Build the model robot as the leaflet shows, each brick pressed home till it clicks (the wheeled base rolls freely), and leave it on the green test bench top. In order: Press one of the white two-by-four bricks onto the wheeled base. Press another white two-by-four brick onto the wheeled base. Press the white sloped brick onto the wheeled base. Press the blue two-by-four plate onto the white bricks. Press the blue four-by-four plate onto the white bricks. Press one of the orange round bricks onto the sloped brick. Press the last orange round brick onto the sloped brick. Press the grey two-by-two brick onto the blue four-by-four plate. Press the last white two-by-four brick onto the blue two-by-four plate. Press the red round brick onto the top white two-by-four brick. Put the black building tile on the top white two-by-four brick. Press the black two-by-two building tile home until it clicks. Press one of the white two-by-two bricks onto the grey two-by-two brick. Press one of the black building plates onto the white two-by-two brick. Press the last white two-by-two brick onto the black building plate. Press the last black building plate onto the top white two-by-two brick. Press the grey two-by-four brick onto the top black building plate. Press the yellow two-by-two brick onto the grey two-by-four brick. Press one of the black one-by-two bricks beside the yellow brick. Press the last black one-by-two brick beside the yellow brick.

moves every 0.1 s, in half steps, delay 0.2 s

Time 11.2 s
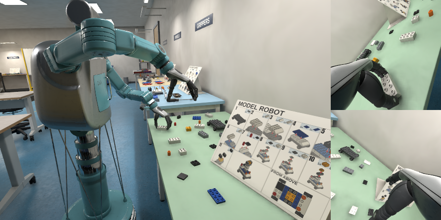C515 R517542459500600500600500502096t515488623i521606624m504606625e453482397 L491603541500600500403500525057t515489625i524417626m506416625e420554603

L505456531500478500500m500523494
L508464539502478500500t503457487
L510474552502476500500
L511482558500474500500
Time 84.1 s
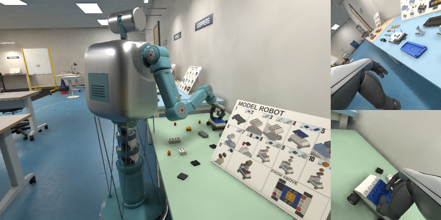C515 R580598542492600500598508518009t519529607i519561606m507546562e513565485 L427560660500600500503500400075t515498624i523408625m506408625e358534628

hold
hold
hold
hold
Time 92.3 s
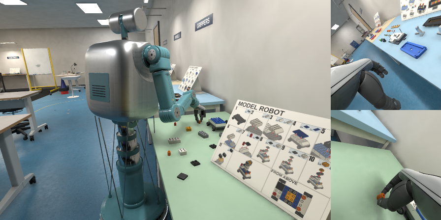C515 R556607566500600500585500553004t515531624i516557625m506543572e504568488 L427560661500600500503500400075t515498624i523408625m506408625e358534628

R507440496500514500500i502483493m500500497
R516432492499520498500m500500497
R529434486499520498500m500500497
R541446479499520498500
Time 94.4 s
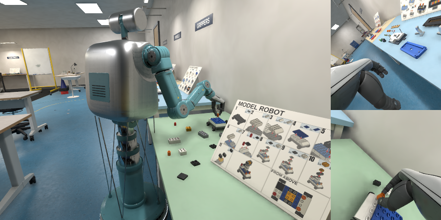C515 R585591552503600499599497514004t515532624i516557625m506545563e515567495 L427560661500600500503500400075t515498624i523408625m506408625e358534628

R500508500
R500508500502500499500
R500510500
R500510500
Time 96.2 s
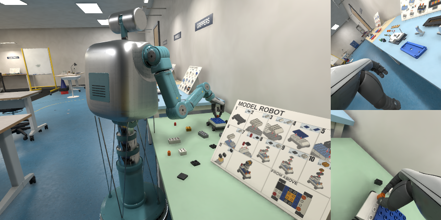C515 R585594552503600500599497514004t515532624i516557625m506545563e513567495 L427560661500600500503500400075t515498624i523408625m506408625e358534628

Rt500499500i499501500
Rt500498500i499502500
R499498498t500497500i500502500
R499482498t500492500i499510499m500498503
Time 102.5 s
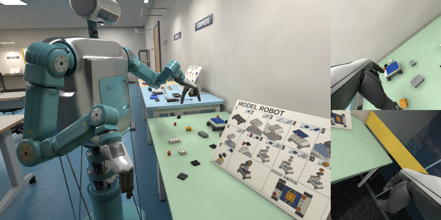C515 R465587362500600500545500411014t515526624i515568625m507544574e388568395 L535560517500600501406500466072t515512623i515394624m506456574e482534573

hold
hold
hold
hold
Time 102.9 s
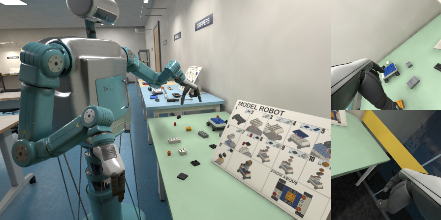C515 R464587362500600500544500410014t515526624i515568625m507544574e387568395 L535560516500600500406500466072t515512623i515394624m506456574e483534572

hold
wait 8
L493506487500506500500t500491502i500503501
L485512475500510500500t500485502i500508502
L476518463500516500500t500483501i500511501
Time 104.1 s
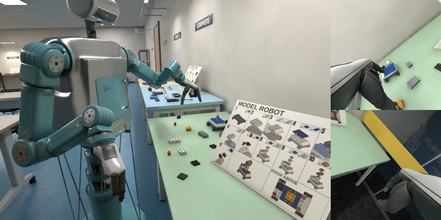C515 R464587362500600500544500410014t515526624i515568625m507544574e387568395 L535560515500600500405500468070t515510623i515395624m506456574e483534571

L472522453500520500500t500487500i500513500
L465528443500524500500t500489500i500511500
L462532437500528500500t500487500i500512500
L461534434500530500500t500486500i500513500
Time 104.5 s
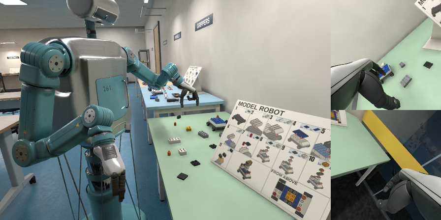C515 R464587362500600500544500410014t515526624i515568625m507544574e387568395 L530564507500600501402500479045t515493624i515409625m506456574e483539567

L458534432498530500500i500512500
L458534432499528502500t500498500i500510500
L459536434500528502500t500499500i500505500
L461538434500530500500t500502500i500501500e498524469
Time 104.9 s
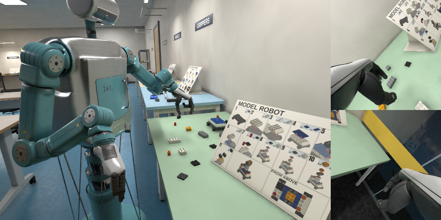C515 R464587362500600500544500410014t515526624i515568625m507544574e387568395 L521572492500600500400500501024t515479624i515424625m506456574e482545561

L461538434498530500500t501491498i501509498m500500498e499522471
L461538434498530500500t500499500i499502500m500501500e496522468
L461540436500530500500t500493499i500507499m500500499
L462542437500528500500t501486497i501514497m500500497
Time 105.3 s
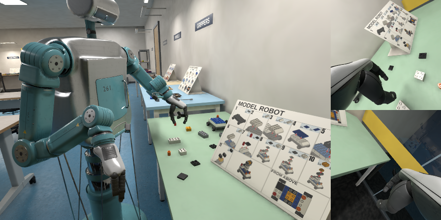C515 R464587362500600500544500410014t515526624i515568625m507544574e387568395 L513580478500600500403500523017t515476624i516431624m506456573e481551554

L462546439498528500500t500502501i500498501m500500501
L465546445498528500500m500500502
L470544454498524500500i499490502
L477542465498520500500t500504500
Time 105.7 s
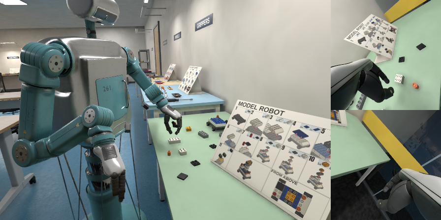C515 R464587362500600500544500410014t515526624i515568625m507544574e387568395 L505589464500600501410500543010t516471624i516435625m506457573e479556547

L485540475500518500500
L492534485500512500500
L496526493498508500500
L498514499
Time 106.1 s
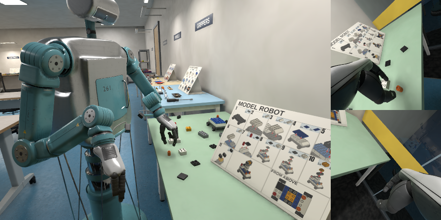C515 R464587362500600500544500410014t515526624i515568625m507544574e387568395 L501598457501600501417500556019t515477624i515429626m506457574e478557544

hold
hold
hold
hold
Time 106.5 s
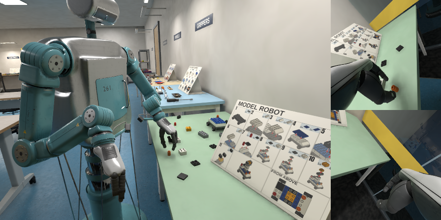C515 R464587362500600500544500410014t515526624i515568625m507544574e387568395 L500600457500600500418500558020t515477624i515429626m506457574e477557545

hold
L502498501
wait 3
L500512498t500495500i500506499e504498499
L500526498500500502500
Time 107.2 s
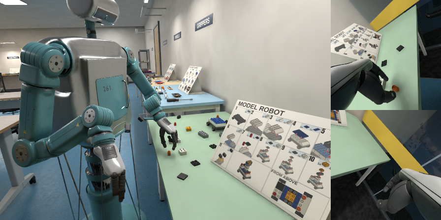C515 R464587362500600500544500410014t515526624i515568625m507544574e387568395 L500600457500600500418501558019t515477624i515429626m506457574e478557545

L500530500i500505500
L500524500t500496500i500504500
L500514500i500504500
Lt500497500i500504500
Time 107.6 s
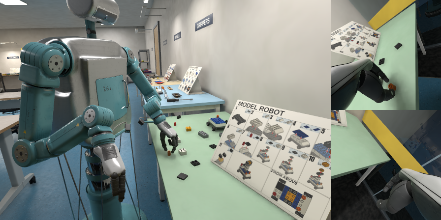C515 R464587362500600500544500410014t515526624i515568625m507544574e387568395 L500606457499600500418500558011t515472624i515435625m506457574e477558545

Lt500496500i500504500
Li500504500
Lt499496500i500505500
Lt500498499i501503499
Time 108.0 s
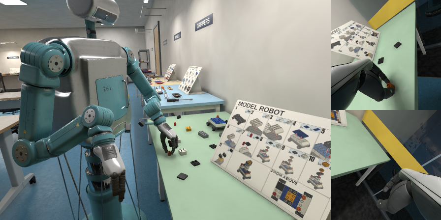C515 R464587362500600500544500410014t515526624i515568625m507544574e387568395 L500606457499600500418500558005t516468624i515439625m506457574e477558545

L500496500t501492497i502508497m500500498
L500478502502498500500t501485495i502514494m500500497
L503456503502494500500t502484495i502515495m500500497
L515438517500490500500i502514495m500500497
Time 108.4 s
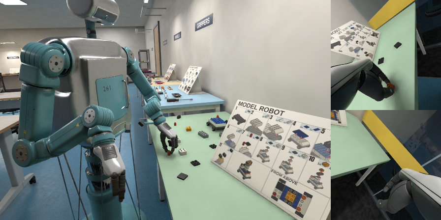C515 R464587362500600500544500410014t515526624i515568625m507544574e387568395 L500604457500600500418500557003t515467624i516442625m506456573e477558545

L527428532500486500500m500500497
L542432553500482498500m500500497
L554446569500482498500m500500497e523458552
L563460579502482500500
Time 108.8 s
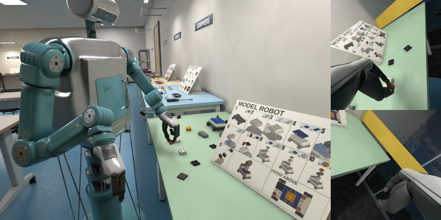C515 R464587362500600500544500410014t515526624i515568625m507544574e387568395 L507589466500600500412501547003t515467624i516442625m506456569e480554549

L567468584502482500500t502487496i502512496m500500497
L567478586500482500500t501492498i501507498m500500497
L567484586500482500500t501494498i501505498m500500497
L569490586502480500500m500499497
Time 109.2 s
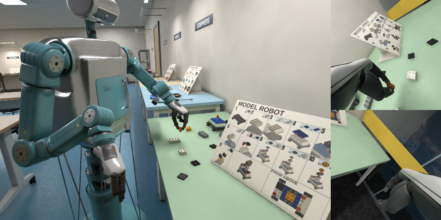C515 R464587362500600500544500410014t515526624i515568625m507544574e387568395 L520583482500600500407500537003t515467624i516441625m507456566e483543563

L569494586502480500500i501506498
L568496588500482498500t501492498i501508498
L568498588500482498500t501494499i501506498e492444543
L568500588500482498500e496448532
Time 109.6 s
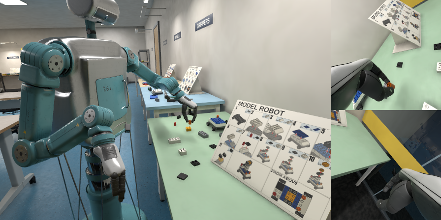C515 R464587362500600500544500410014t515526624i515568625m507544574e387568395 L534582501501600501403500523004t515467624i516441625m507455563e481532574

L569500586500480498500
L570502588500480500500t501493498i501507498
L570502588500482500500i501506498
L567504586501482498500i501507498
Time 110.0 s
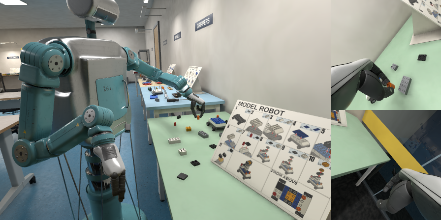C515 R464587362500600500544500410014t515526624i515568625m507544574e387568395 L551582522501600500400501507004t516467624i516441625m507455563e480522580

L567508586501482498500t501491497i501509497
L567512584500482498500t501490497i501510497
L563514579500482498500t502488496i502512496
L552520567502484500500t502487496i503514495
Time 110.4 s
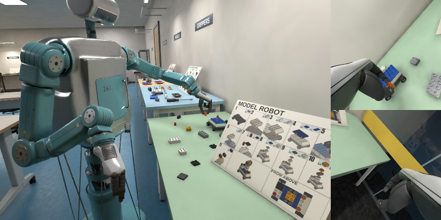C515 R464587362500600500544500410014t515526624i515568625m507544574e387568395 L563584539501600500400501496004t516467624i516441625m507455563e480520581

L540524552502488500500t502485495i503515494
L522530530500492498500
L509528512500496498500
L500518502t502487496i501512496
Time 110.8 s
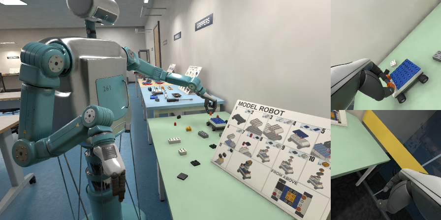C515 R464587362500600500544500410014t515526624i515568625m507544574e387568395 L572589550501600500401501486003t516466624i517442625m507455563e482524578

L500506500502498500500t501492498i500507498
Lt501494498i500506498
hold
hold
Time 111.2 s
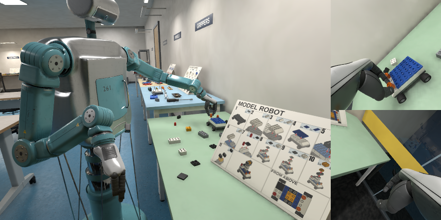C515 R464587362500600500544500410014t515526624i515568625m507544574e387568395 L572591550502600501401502485004t516467624i516441625m507455563e483525577

L500504500
L500508502
L499510502
L498510500
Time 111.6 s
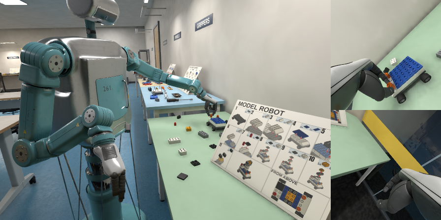C515 R464587362500600500544500410014t515526624i515568625m507544574e387568395 L572592550502600501401502485004t516467624i516441625m507455563e483526577

L500508500
L500508500
L500508500500500498500
L500510500
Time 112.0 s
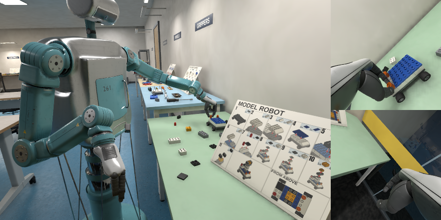C515 R464587362500600500544500410014t515526624i515568625m507544574e387568395 L572593551502600501401502485004t516467624i516441625m507455563e483527576

L500510500t501492498i501508498
Lt501490497i501509497
Lt501488497i502511497
L500508502t501486496i502512496
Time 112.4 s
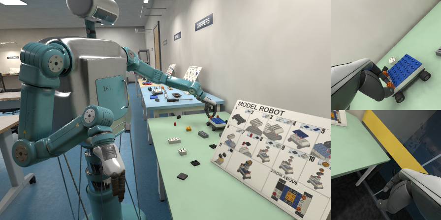C515 R464587362500600500544500410014t515526624i515568625m507544574e387568395 L572594550503600501401503485004t516467624i516441625m507455563e482527576

Lt501485496i502514495
L498508500t502484495
hold
Li503514495
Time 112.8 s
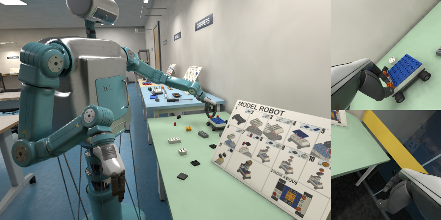C515 R464587362500600500544500410014t515526624i515568625m507544574e387568395 L572594550503600501401503485003t516467624i516442625m507455563e482527576

L500510502
hold
hold
hold
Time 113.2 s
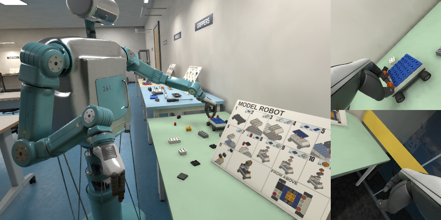C515 R464587362500600500544500410014t515526624i515568625m507544574e387568395 L572594550503600501401503485003t517467624i517442625m507455563e482527576

L500504502t500492498i500507498
Lt500499500i499500500
Lt500501500i500499500
L498504500t500501500i500498500
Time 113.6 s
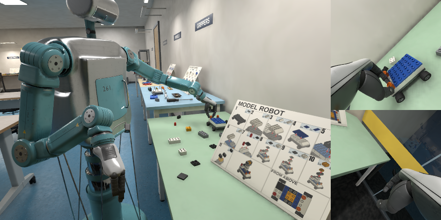C515 R464587362500600500544500410014t515526624i515568625m507544574e387568395 L572594551503600501401503485005t516468624i516442625m507455563e482527576

Lt500502500i500498500
L500496500t500502500i500498500
L500488500t500505500i500494500m500501504
L500478500t499504500i499494500
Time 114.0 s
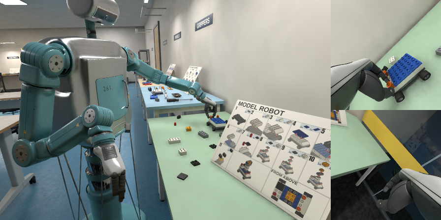C515 R464587362500600500544500410014t515526624i515568625m507544574e387568395 L572595551502600501401503485008t516470624i517439625m507455563e482527576

L500472500m500502508
L502472500m500501507
L500484500m500500503
L500494500m500500502
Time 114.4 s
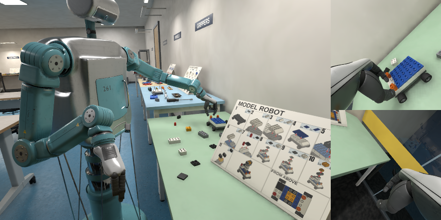C515 R464587362500600500544500410014t515526624i515568625m507544574e387568395 L572589551503600501401503485014t515474624i516433625m507457571e482525577

Lm500500502
hold
Li499499500
Lt500504501i500494501m499500505
Lt499516502i500484502m498495523
Lt500528501i503474501m498472544
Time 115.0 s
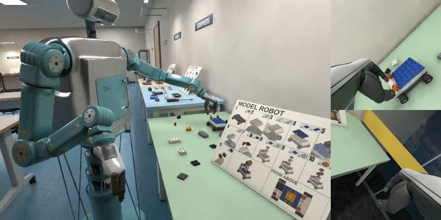C515 R464587362500600500544500410014t515526624i515568625m507544574e387568395 L572589551503600501401503485015t515474624i515432625m507457573e482524578

Lt500532498i506471498m500448544
Lt500523496i505480497m501448526
Lt500512497i505489497m501463507
Lm501482500
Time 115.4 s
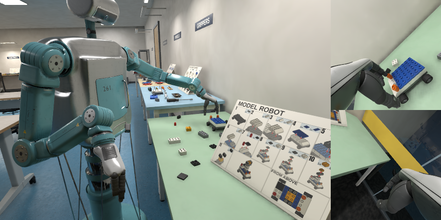C515 R464587362500600500544500410014t515526624i515568625m507544574e387568395 L572589551502600501401503485079t515505625i520401626m505421623e482524578

hold
Li501499500
hold
hold
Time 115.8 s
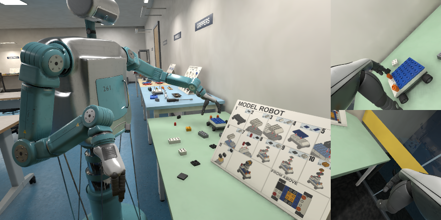C515 R464587362500600500544500410014t515526624i515568625m507544574e387568395 L572589551503600501401503485096t515512623i523395624m506394625e482524578

hold
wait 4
L502488491t500494501i500505501m500502500
L502476477t500488501i500511501m500507500
L505472455500498502500t500484501i500515501m500512500
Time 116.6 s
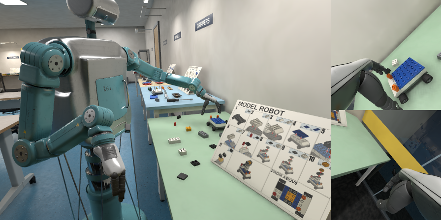C515 R464587362500600500544500410014t515526624i515568625m507544574e387568395 L572588551502600501401502485096t515512623i524394624m506394625e482524578

L509478436t500486500i500512500m500512500
L513486420500498502500t500487500i500512500m500512500
L514494410498498500500t500493500i500511500m500512500
L513498406498496500500t500493500i500505500m500512500
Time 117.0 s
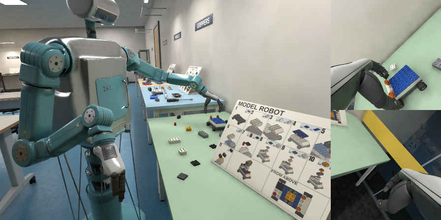C515 R464587362500600500544500410014t515526624i515568625m507544574e387568395 L574583540502600501401502484070t515494624i524411625m506407625e487528572

L513504406i500504500m500505500
L512514410500498502500t500501500i500501500
L511526419t500496500i500503500m500501500
L510538432500498500500t500499500i500501500m500502500
